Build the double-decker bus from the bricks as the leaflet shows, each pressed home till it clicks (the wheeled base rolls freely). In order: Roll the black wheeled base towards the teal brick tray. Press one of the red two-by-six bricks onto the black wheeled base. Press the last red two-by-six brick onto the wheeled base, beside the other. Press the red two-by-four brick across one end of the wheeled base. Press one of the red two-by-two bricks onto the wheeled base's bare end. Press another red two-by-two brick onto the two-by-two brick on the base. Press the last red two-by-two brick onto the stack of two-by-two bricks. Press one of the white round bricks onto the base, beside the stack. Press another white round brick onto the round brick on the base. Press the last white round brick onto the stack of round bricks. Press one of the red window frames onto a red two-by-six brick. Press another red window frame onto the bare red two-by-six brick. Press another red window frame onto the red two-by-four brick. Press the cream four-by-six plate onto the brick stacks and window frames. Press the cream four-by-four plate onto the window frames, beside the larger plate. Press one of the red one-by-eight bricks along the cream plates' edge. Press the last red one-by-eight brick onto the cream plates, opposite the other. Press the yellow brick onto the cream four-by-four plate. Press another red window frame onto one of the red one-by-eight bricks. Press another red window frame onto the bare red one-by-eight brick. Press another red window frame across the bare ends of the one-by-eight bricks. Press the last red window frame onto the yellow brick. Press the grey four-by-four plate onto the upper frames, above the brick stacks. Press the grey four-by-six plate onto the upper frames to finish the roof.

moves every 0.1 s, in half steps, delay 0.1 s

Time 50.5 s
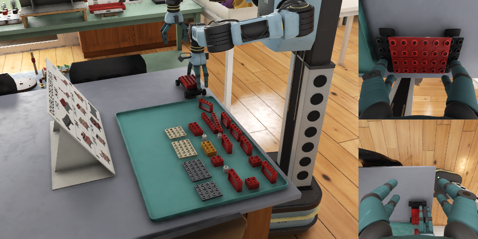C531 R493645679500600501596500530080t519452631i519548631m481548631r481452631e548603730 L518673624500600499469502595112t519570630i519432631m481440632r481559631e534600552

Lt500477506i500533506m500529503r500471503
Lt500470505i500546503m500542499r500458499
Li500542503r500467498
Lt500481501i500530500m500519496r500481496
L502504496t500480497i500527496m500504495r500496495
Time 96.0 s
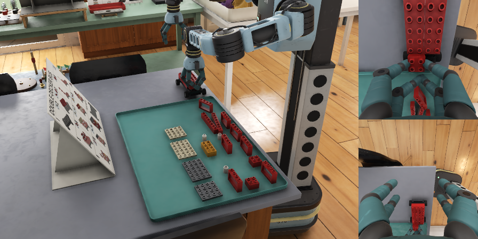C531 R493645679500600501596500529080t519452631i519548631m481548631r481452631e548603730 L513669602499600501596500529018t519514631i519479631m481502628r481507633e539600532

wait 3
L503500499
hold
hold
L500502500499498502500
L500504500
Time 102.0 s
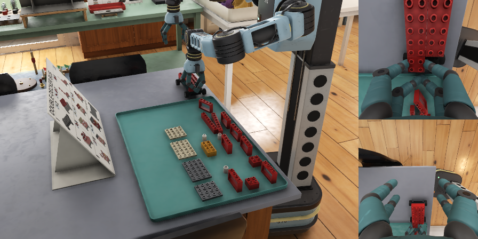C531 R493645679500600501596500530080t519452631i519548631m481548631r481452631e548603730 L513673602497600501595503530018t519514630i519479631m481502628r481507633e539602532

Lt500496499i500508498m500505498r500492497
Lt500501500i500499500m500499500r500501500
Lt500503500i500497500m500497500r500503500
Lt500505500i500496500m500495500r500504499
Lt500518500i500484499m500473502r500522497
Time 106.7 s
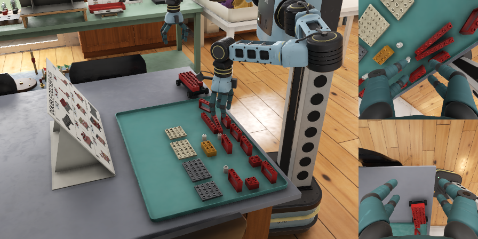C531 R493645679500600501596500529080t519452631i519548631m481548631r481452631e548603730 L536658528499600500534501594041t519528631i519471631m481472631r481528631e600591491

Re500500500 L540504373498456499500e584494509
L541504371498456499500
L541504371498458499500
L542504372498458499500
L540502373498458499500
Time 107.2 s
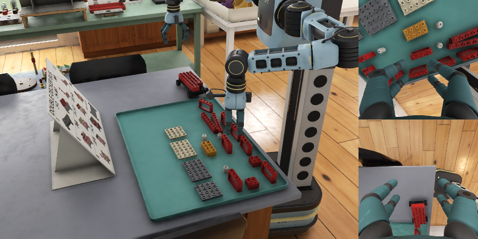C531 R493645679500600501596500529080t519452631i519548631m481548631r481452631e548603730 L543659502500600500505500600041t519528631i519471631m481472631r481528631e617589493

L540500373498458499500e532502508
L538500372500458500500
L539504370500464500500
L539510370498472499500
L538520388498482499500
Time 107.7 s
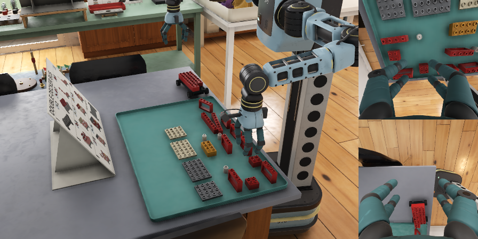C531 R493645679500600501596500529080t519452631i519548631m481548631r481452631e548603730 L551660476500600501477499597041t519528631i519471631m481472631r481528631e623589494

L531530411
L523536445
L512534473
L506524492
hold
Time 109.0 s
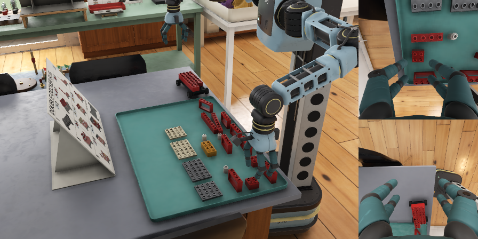C531 R493645679500600501596500530080t519452631i519548631m481548631r481452631e548603730 L556667462500600500471500596041t519528631i519471631m481472631r481528631e621589494

hold
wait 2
L502504501
L502512501
L504522500
L504532500
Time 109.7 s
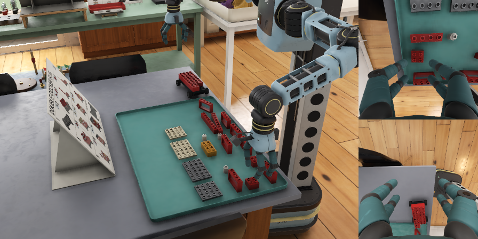C531 R493645679500600501596500530080t519452631i519548631m481548631r481452631e548603730 L556668462500600500471500596041t519528631i519471631m481472631r481528631e621589494

L503536499
L503538499
L502534501
L504530502
L503524503
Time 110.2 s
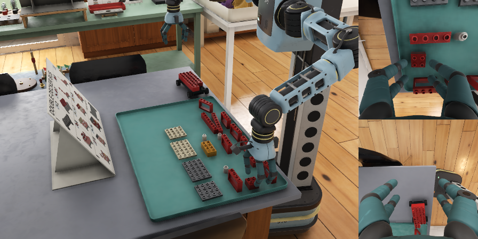C531 R493645679500600501596500530080t519452631i519548631m481548631r481452631e548603730 L556675462501600500471500596041t519528631i519471631m481472631r481528631e618590493

L501516503
Re500500500 Le500508500
hold
L502500501
Lt500494500i500505500m500505500r500495500
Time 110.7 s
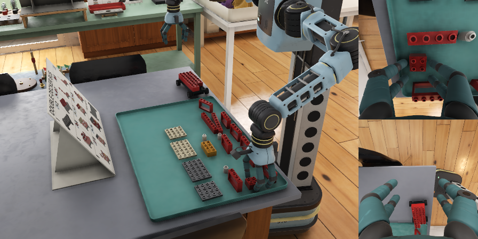C531 R493645679500600501596500530080t519452631i519548631m481548631r481452631e548603730 L556679462501600500471500596041t519528631i519471631m481472631r481528631e617591493

hold
Li500505500m500505500
Lt500494500i500505500m500505500r500495500
Lt500494500i500505500m500505500r500495500
Lt500494500i500505500m500505500
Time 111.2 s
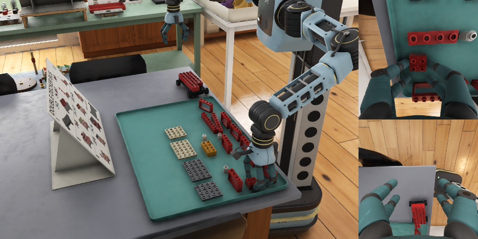C531 R493645679500600501596500529080t519452631i519548631m481548631r481452631e548603730 L557679462500600500471500596029t519522631i519476631m481477631r481523631e618591493

Lt500494500i500505500m500505500r500495500
Lt500494499i500506500m500505500r500496500
Lt500496499m500505500r500496500
Lt500499499i500501499m500505500r500496500
Lm500505500r500496500
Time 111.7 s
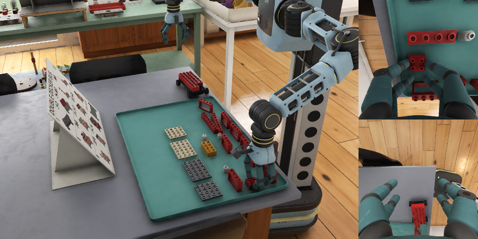C531 R493645679500600501596500530080t519452631i519548631m481548631r481452631e548603730 L557679462500600500471500596023t519517632i519478632m481484631r481517631e618591493

Lm500505500r500496500
Lm500505500r500496500
Lt500499500i500501500m500505500r500496500
Lm500505500r500496500
Li500501500m500505500r500496500
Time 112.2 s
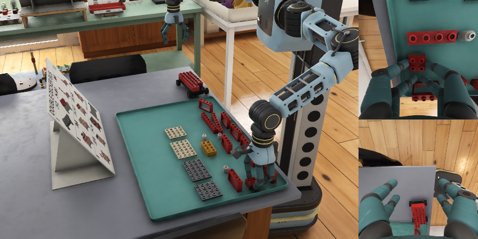C531 R493645679500600501596500530080t519452631i519548631m481548631r481452631e548603730 L557679462500600500471500596026t519519631i519476631m481491631r481512631e618591493

Lr500496500
Lr500498500
Lt500490497i500515496m500512494r500488495
Lt500494500i500506500m500502500r500496500
Lt500497500i500505500
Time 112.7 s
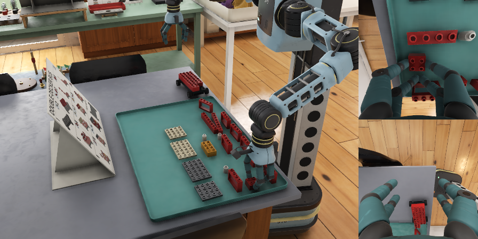C531 R493645679500600501596500530080t519452631i519548631m481548631r481452631e548603730 L557679462500600500471500596021t519516631i519479631m481497630r481506631e618591493

Lt500493497i500511496m500510495r500490495
Lt500482492i500526489m500525485r500476486
Lt500475487i500537481m500534475r500467476
hold
Li500535482
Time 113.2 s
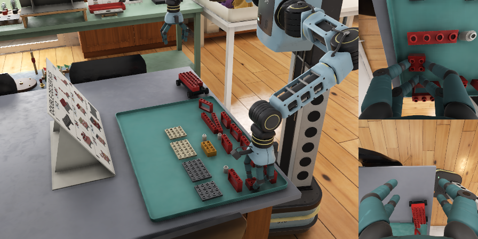C531 R493645679500600501596500530080t519452631i519548631m481548631r481452631e548603730 L557679462500600500471500596018t519514630i519480631m481498631r481505631e618591493

Lt500478489r500468477
Lm500531477
Lm500527480r500465475
L501494503m500524482r500463474
L501476503
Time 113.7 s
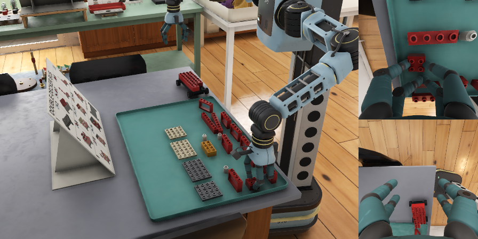C531 R493645679500600501596500530080t519452631i519548631m481548631r481452631e548603730 L557679462500600500471500596018t519514630i519480631m481505626r481510633e618591493

L502452501
L502418501
L501392507
L496390533500502500500
L487404562500508500500e529498509
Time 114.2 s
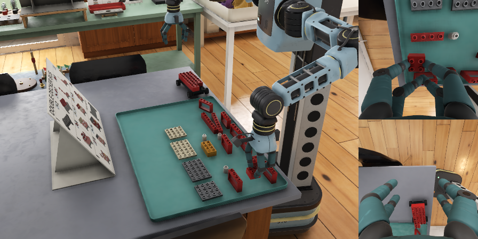C531 R493645679500600501596500530080t519452631i519548631m481548631r481452631e548603730 L556666462500600500471500596018t519514630i519479631m481506626r481509633e621590494

L479436594498520499500
L472464615501530498500
L468484628501538498500
L463494635503544499500
L462496638503546499500
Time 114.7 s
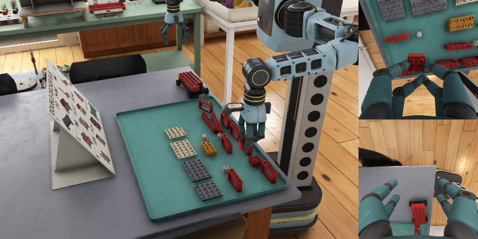C531 R493645679500600501596500529080t519452631i519548631m481548631r481452631e548603730 L551656481500600498487502599018t519514630i519479631m481506626r481509633e626589495

L463498641502546501500e462506487
L463498639502546501500
L464500637502546501500
L464498637503546499500
L464500637503546499500
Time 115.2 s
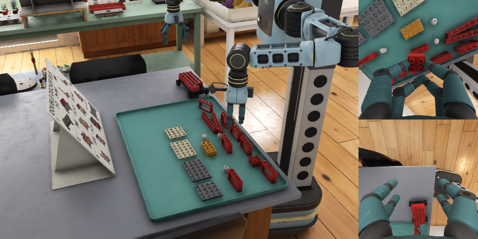C531 R493645679500600501596500530080t519452631i519548631m481548631r481452631e548603730 L543655508500600498519502598018t519514630i519479631m481506626r481509633e618589493

L463500635502544501500
L461500634502544501500
L461498634502544501500e381508501
L463498635502546501500
L466500634502546501500
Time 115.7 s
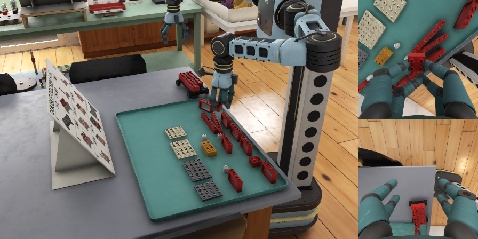C531 R493645679500600501596500530080t519452631i519548631m481548631r481452631e548603730 L535655535500600498548501587018t519514630i519479631m481506626r481509633e599591491

L467504636502546501500e364508533
L468502635502546501500
L466498634502544501500
L468494635502544501500
L467496636502544501500
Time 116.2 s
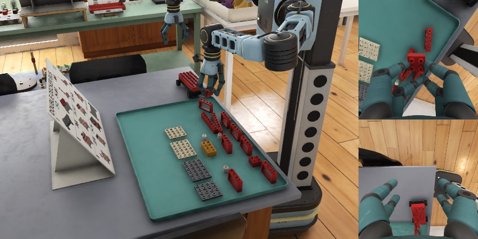C531 R493645679500600501596500530080t519452631i519548631m481548631r481452631e548602730 L528655562500600499573501568018t519514630i519479631m481506626r481509633e572593498

L466496638502546501500
L464498637502544501500
L465502636502538501500e403502608
L469508631502528501500
L475524609
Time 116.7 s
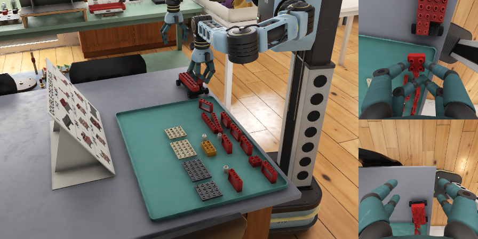C531 R493645679500600501596500530080t519452631i519548631m481548631r481452631e548603730 L520655589500600499590501544018t519514630i519479631m481506626r481509633e548595516

L481540581
L488548547
L495546522503502503500
L498532505
hold
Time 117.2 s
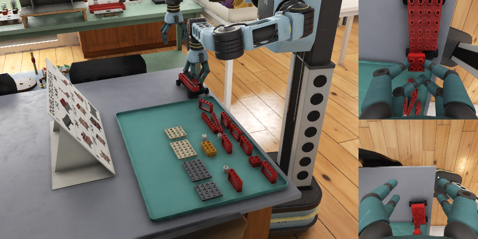C531 R493645679500600501596500530080t519452631i519548631m481548631r481452631e548603730 L517663603500600499592501539018t519514630i519479631m481506626r481509633e539598531

L501504498502500501500
hold
hold
L503500499
hold
hold
L503500497
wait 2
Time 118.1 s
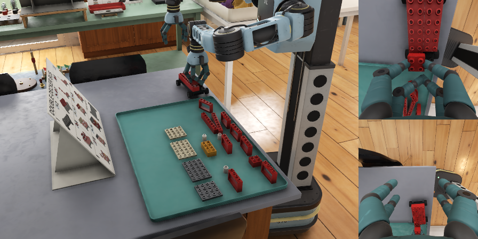C531 R493645679500600501596500529080t519452631i519548631m481548631r481452631e548603730 L517664603499600500592501539018t519514630i519479631m481506626r481509633e539599531

hold
L501500498
L501504498499500502500
L499508497498500504500
L499508497
L499508497498500504500
L500506500
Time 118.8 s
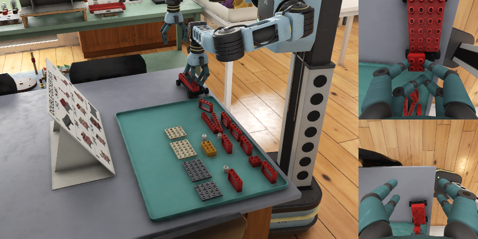C531 R493645679500600501596500530080t519452631i519548631m481548631r481452631e548603730 L516665602498600499592502539018t519514630i519479631m481506626r481509633e539599531

L500506500
hold
L503504499
L503504499
L503506497
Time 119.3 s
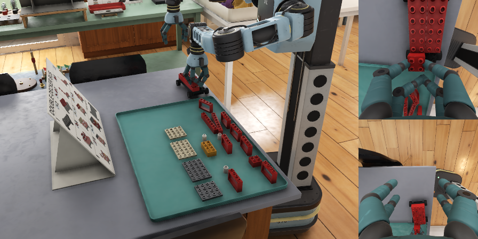C531 R493645679500600501596500530080t519452631i519548631m481548631r481452631e548603730 L516667602497600499592503539018t519514630i519479631m481506626r481509633e539600531

L503508499
L503498499
hold
hold
hold
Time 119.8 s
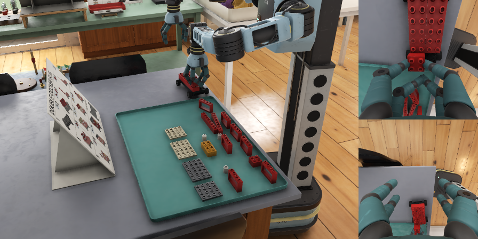C531 R493645679500600501596500530080t519452631i519548631m481548631r481452631e548603730 L516667602497600499592503539018t519514630i519479631m481506626r481509633e539600531

hold
hold
L503500497
L503500497499500502500
hold
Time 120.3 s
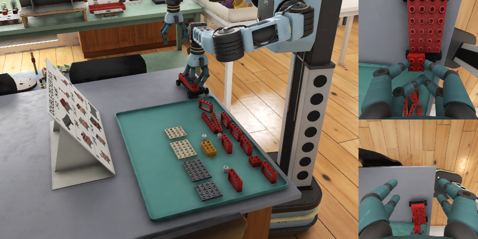C531 R493645679500600501596500530080t519452631i519548631m481548631r481452631e548603730 L516667602497600499592503539018t519514630i519479631m481506626r481509633e539600531

L503500497
L503502499
L503504499
hold
L502506501
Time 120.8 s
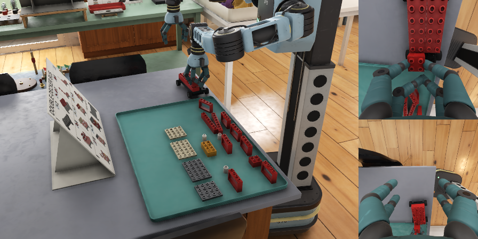C531 R493645679500600501596500530080t519452631i519548631m481548631r481452631e548603730 L516667602496600498592504539018t519514630i519479631m481506626r481509633e539600531

L503500499
hold
hold
hold
hold
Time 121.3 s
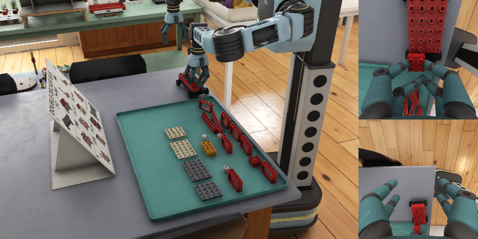C531 R493645679500600501596500530080t519452631i519548631m481548631r481452631e548603730 L516667602496600498592504539018t519514630i519479631m481506626r481509633e539600531

hold
hold
L500502500
L500506500
L501508498
L501510498
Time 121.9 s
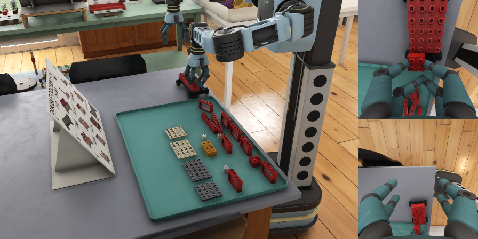C531 R493645679500600501596500530080t519452631i519548631m481548631r481452631e548603730 L516667602496600498592504539018t519514630i519479631m481506626r481509633e539600531

hold
hold
L501508498
L502508496
L502510496
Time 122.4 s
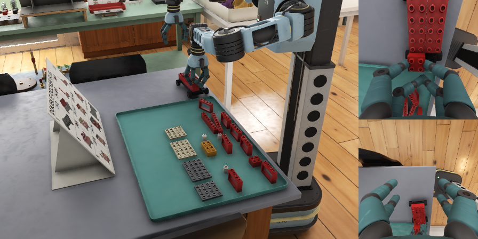C531 R493645679500600501596500530080t519452631i519548631m481548631r481452631e548603730 L516668603496600499592504539018t519514630i519479631m481506626r481509633e539600531

hold
hold
L501500498
Lt500484493i500528487m500517488r500471482
Lt500494498i500510497m500506496r500489495
